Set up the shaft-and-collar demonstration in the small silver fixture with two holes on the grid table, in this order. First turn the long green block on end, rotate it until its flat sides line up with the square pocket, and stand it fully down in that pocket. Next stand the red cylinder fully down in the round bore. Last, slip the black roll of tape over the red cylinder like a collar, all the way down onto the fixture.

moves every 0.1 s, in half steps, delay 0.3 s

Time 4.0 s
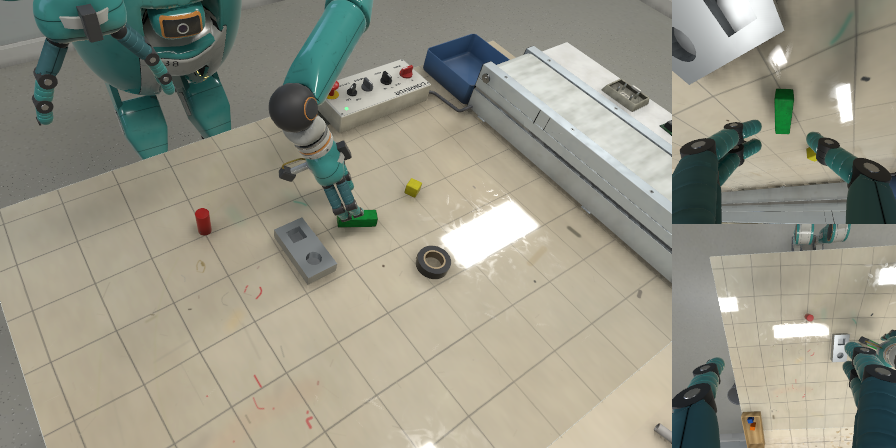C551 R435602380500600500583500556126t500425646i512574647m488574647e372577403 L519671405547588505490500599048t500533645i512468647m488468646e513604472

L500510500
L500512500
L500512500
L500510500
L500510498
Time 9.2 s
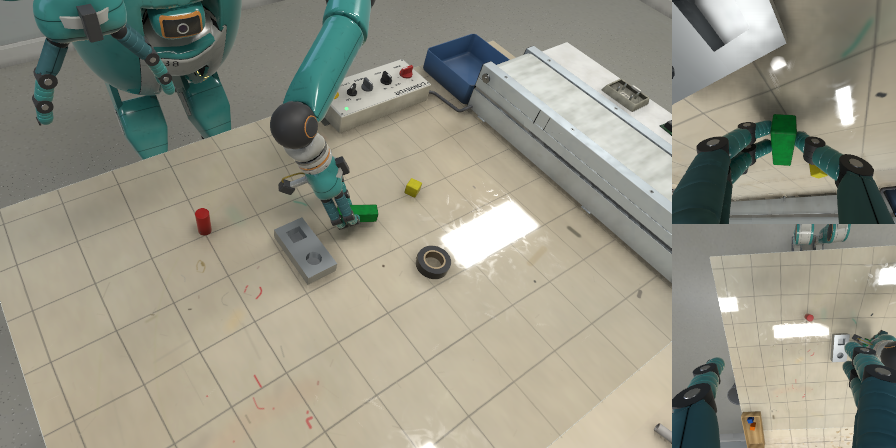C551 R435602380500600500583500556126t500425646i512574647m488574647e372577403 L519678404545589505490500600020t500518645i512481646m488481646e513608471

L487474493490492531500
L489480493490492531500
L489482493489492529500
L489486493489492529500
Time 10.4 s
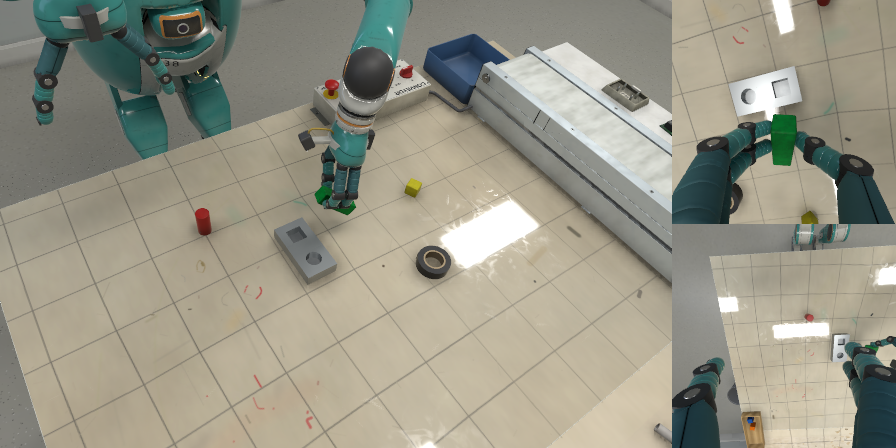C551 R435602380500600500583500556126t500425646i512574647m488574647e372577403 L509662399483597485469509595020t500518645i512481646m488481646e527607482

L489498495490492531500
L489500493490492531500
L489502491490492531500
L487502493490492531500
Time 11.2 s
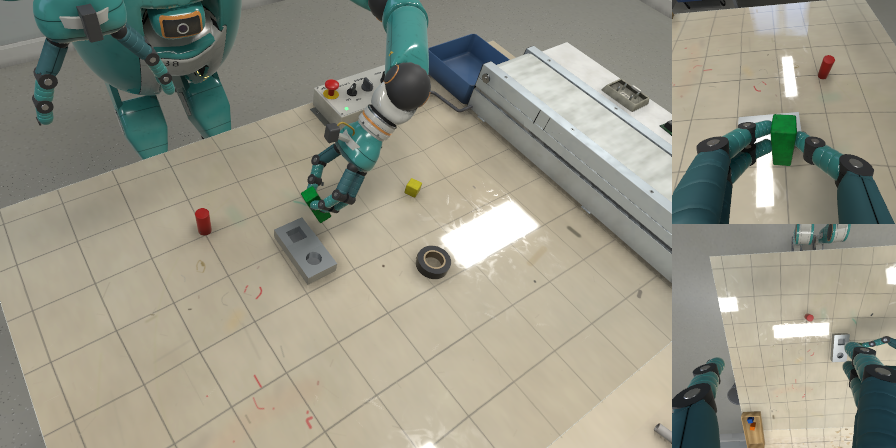C551 R435602380500600500583500556126t500425646i512574647m488574647e372577403 L503661396444576466454506589020t500518645i512481646m488481646e535620490

L487518493489494527500i500512496
L487516493491494523500
L489518495494496517500
L492520497497498508500
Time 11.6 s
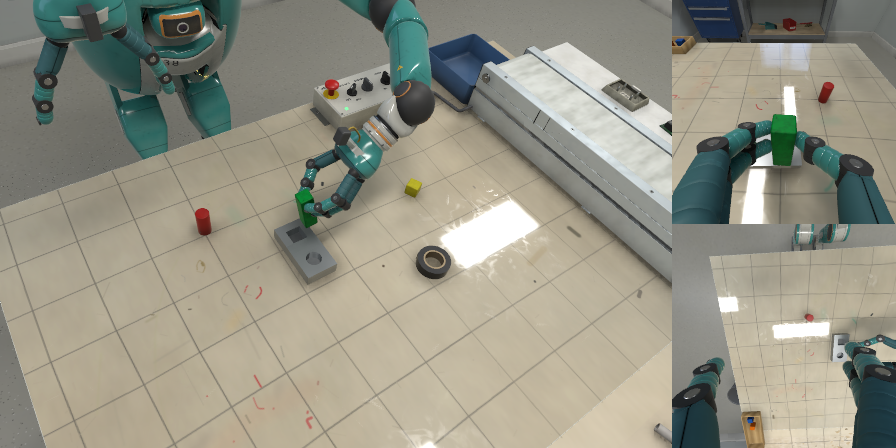C551 R435602380500600500583500556126t500425646i512574647m488574647e372577403 L500662394431558456448502585020t500518645i512481646m488481646e536629494

L496516498498498504500
hold
hold
hold
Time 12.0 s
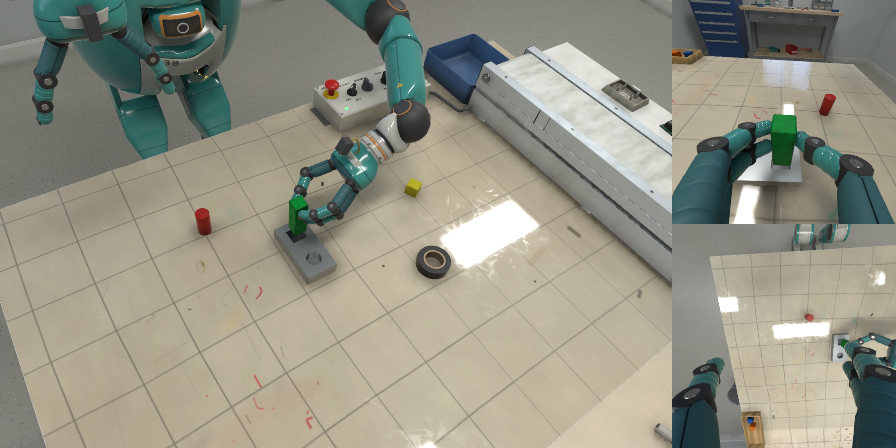C551 R435602380500600500583500556126t500425646i512574647m488574647e372577403 L497665393426547452445499584020t500518645i512481646m488481646e535636495

L500502498
L500504498498500498500
L500506498
L500506500
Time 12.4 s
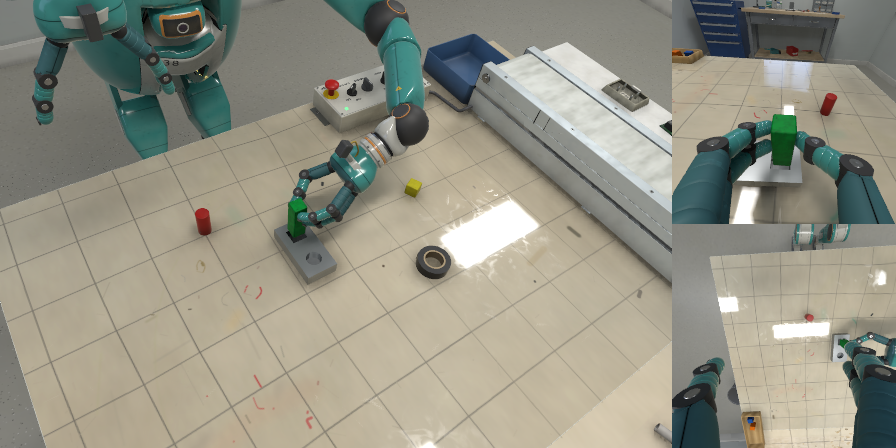C551 R435602380500600500583500556126t500425646i512574647m488574647e372577403 L497666393426546451445499583020t500518645i512481646m488481646e535637496

L500508500
L500508500
L500508500
L498510502
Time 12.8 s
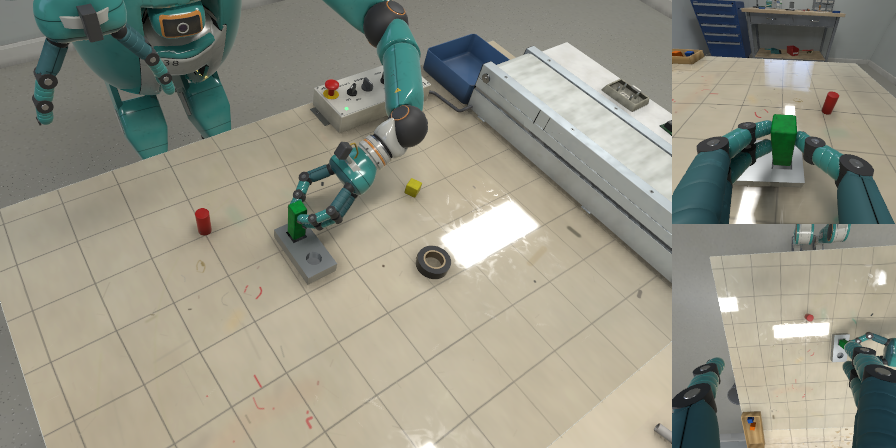C551 R435602380500600500583500556126t500425646i512574647m488574647e372577403 L497667392426546451445501583020t500518645i512481646m488481646e535638495

L498510502
L500510500
L500510498
L500510500
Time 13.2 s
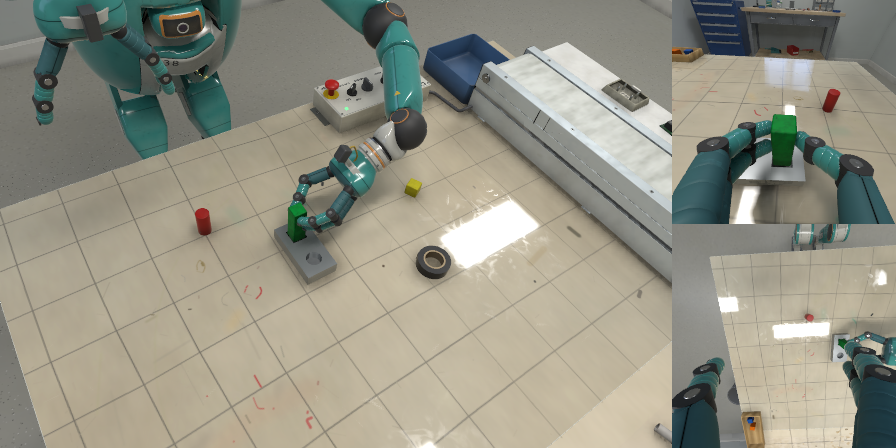C551 R435602380500600500583500556126t500425646i512574647m488574647e372577403 L497669392426546451445501583020t500518645i512481646m488481646e535639495

L500510500
L502508500
L502506500
L500506500
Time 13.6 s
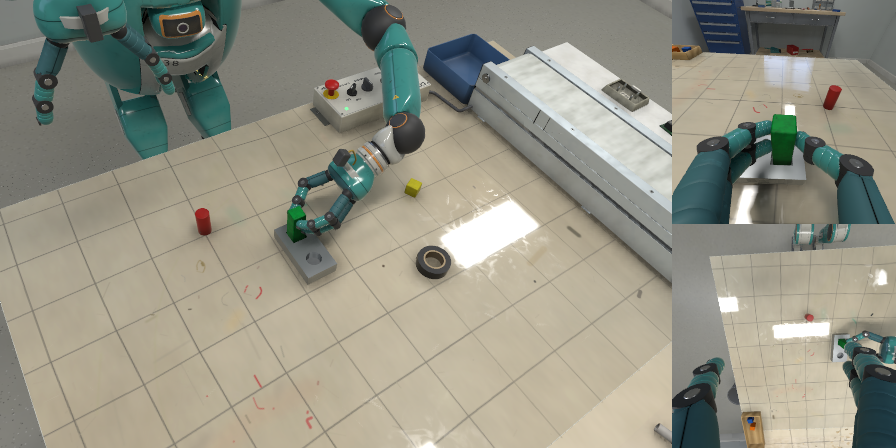C551 R435602380500600500583500556126t500425646i512574647m488574647e372577403 L497671392426546451445501583020t500518645i512481646m488481646e534640495

L500506500
L500506500
L500508500t500487495i500514494m500511496
L500500500t500484494i500516494m500513495
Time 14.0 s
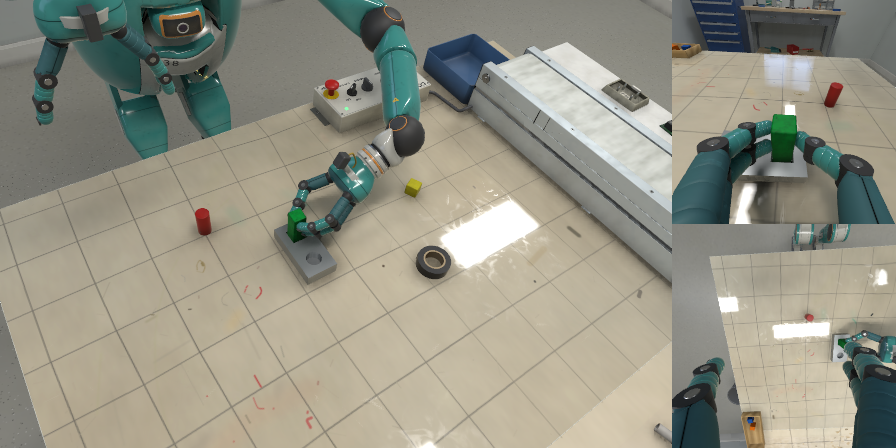C551 R435602380500600500583500556126t500425646i512574647m488574647e372577403 L497673392426546451445501583020t500518645i512481646m488481646e534640495

Lt500483493m500513495
Li500516494
hold
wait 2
Lt500486495i500513496m500510497
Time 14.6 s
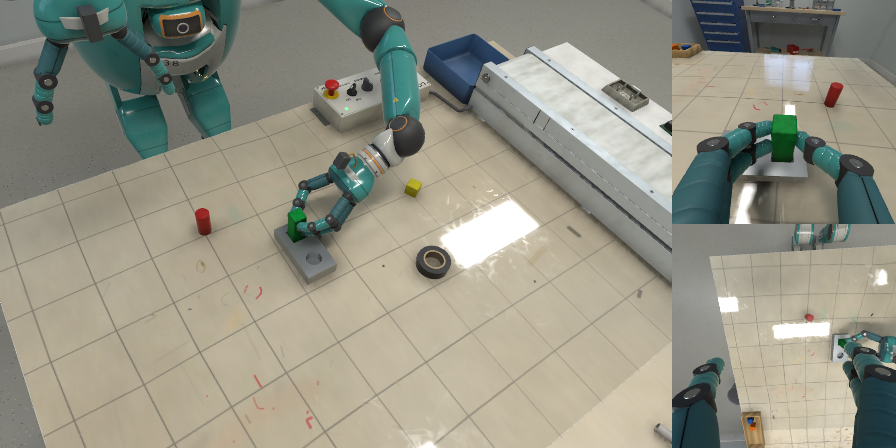C551 R435602380500600500583500556126t500425646i512574647m488574647e372577403 L497673392426546451445501583019t500518645i512482646m488482646e534640495

Lt500495499i500505499m500504499
Lt500501500i500499500m500499500
Lt500502500i500498500m500498500
Lt500503500i500497500m500497500
Lt500504500i500496500m500496500
Lt500511500i500489500m500489500
Lt500519500i500482500m500481500
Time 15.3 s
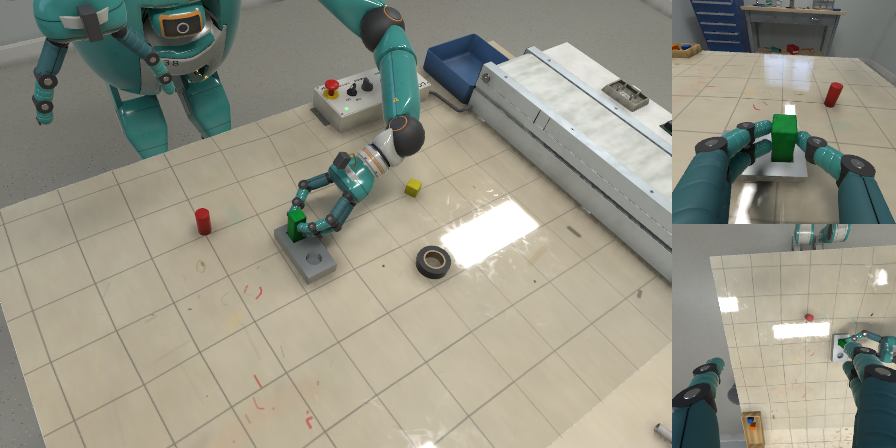C551 R435602380500600500583500556126t500425646i512574647m488574647e372577403 L497673392426546451445501583024t500521645i512480646m488480646e534640495

Lt500525500i500476500m500475500
Lt500520500i500480500m500480500
hold
hold
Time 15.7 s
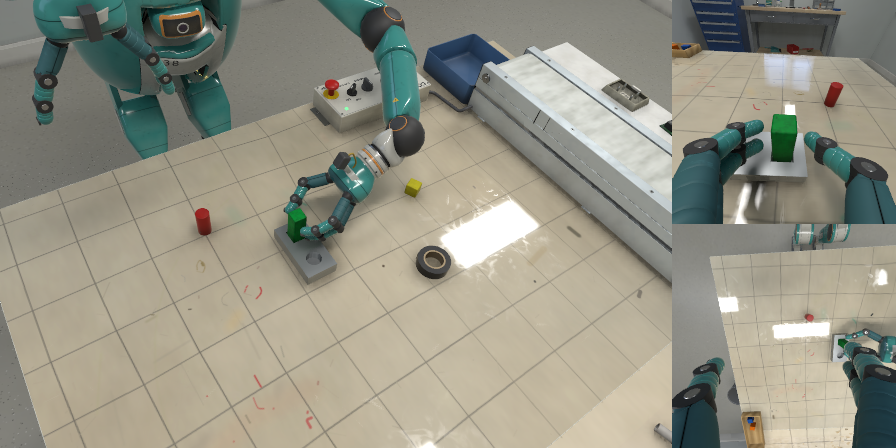C551 R435602380500600500583500556126t500425646i512574647m488574647e372577403 L497673392426546451445501583052t500535646i512467647m488466647e534640495

hold
hold
hold
hold
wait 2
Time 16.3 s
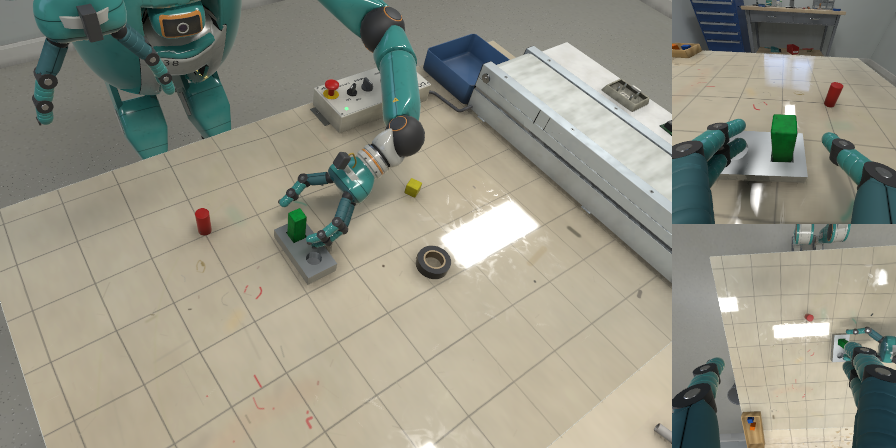C551 R435602380500600500583500556126t500425646i512574647m488574647e372577403 L497673392426546451445501583083t500551646i512450647m488450646e534640495

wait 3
L506496503
L513490508
L524486515
L534482518500498500500
L547478521502492500500
L555474522506484499500
L557476519512478499500
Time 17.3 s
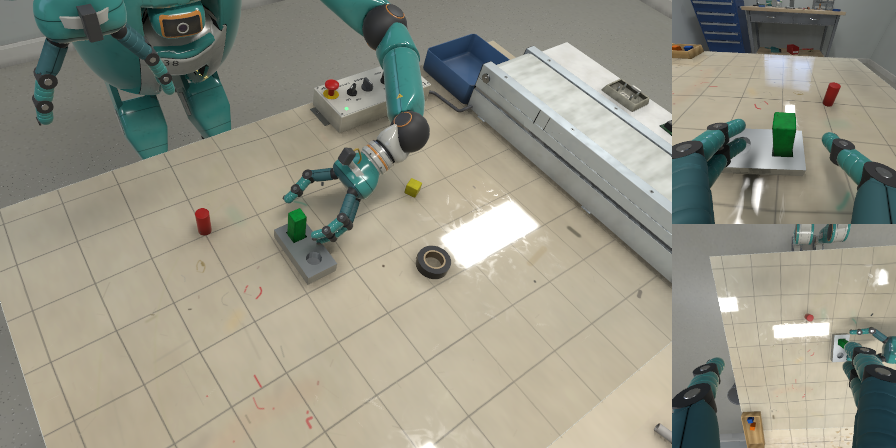C551 R435602380500600500583500556126t500425646i512574647m488574647e372577403 L500671394426546451445501583083t500551646i512450647m488450646e535640497

L552482516514472496500
L546486511514470496500
L541488507514470496500
L536490502514470496500
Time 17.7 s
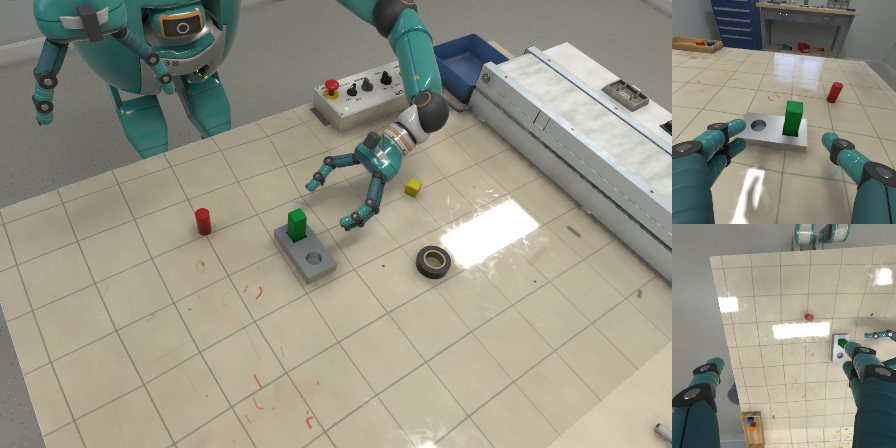C551 R435602380500600500583500556126t500425646i512574647m488574647e372577403 L511666398432549445436497577083t500551646i512450647m488450646e541635504

L534494500514470498500
L532496500514470498500
L530496498514470496500
L530498496514470496500e504456502
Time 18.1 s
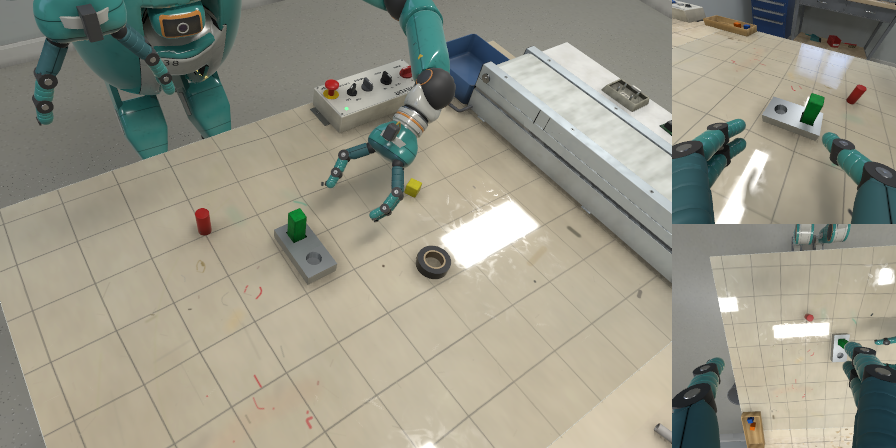C551 R435602380500600500583500556126t500425646i512574647m488574647e372577403 L521664400448557437420492559083t500551646i512450647m488450646e546628511

L528498495516468496500e502456498
L528500495516468496500e499462492
L528504495516470496500
L527500493514470496500
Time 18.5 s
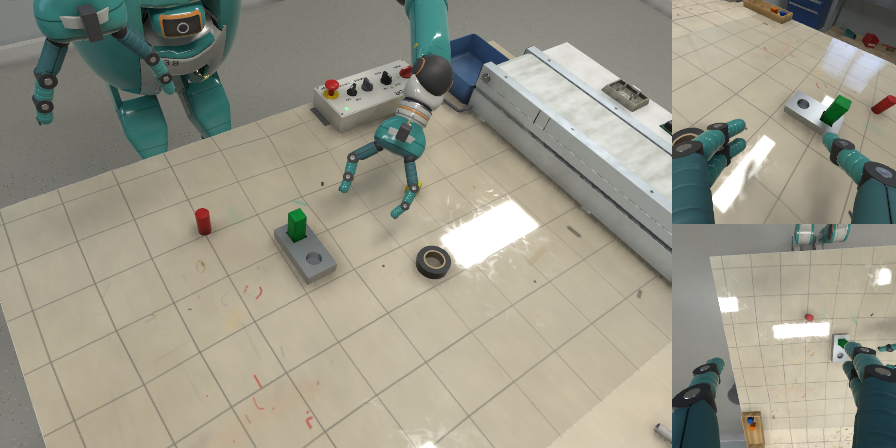C551 R435602380500600500583500556126t500425646i512574647m488574647e372577403 L528663399464565433408489539083t500551646i512450647m488450646e547621513

L525502491514470496500
L525502491514470496500
L525504491516468496500
L527506489516468496500
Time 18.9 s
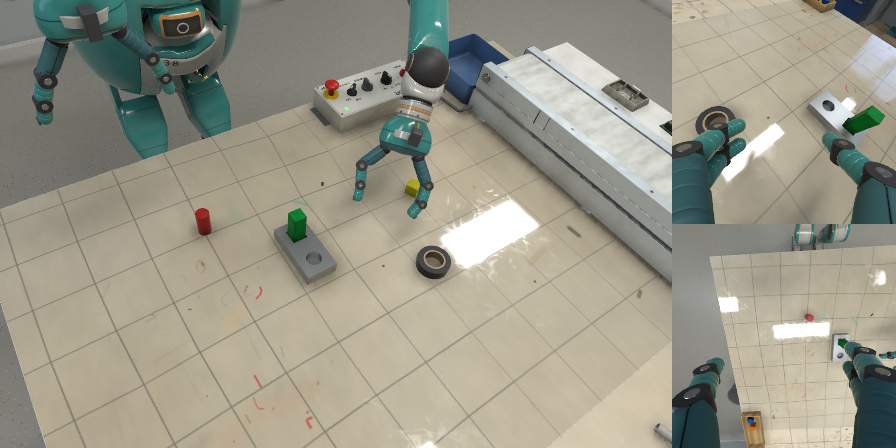C551 R435602380500600500583500556126t500425646i512574647m488574647e372577403 L535664398481573435402488515083t500551646i512450647m488450646e546613510

L527508487514470496500
L529510486514470496500
L528512485514468496500
L530514482514468496500
